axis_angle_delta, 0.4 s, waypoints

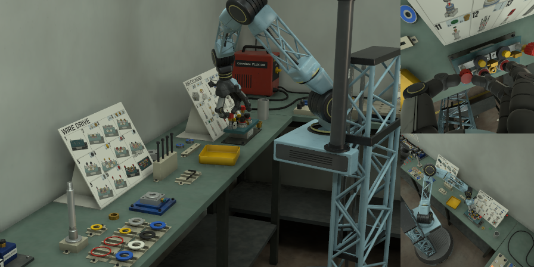R 574 -107 127, -3 -20 -98, -13 -97 21, 21, tips 0 -26 157, 30 94 176, 0 19 160, -30 95 176. Base. Camera -812 2098 809, 55 -78 -28, -82 -57 -1

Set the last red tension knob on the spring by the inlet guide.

position: -0.1 -0.1 -0.3; rotation: -0.01 0.01 -1.00 46.8; gripper: 0.6; thumb: 0.0 0.8 -0.2; index: 0.0 0.0 0.1; middle: 0.0 -1.4 -0.8; ring: 0.0 0.0 0.0
base: 0.0 0.0 0.0
